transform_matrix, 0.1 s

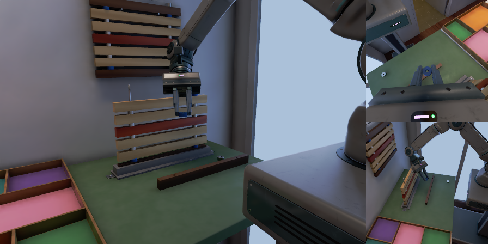R 492 156 202, -61 28 -74, 42 91 -1, 23. Base. Camera -103 461 315, 87 -45 -21, -46 -89 -1
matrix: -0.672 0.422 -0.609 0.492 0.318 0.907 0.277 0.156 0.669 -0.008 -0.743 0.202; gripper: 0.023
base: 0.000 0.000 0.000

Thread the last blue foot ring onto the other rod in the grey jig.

matrix: -0.580 0.629 -0.519 0.527 0.468 0.778 0.419 0.188 0.667 0.000 -0.745 0.234; gripper: 0.018
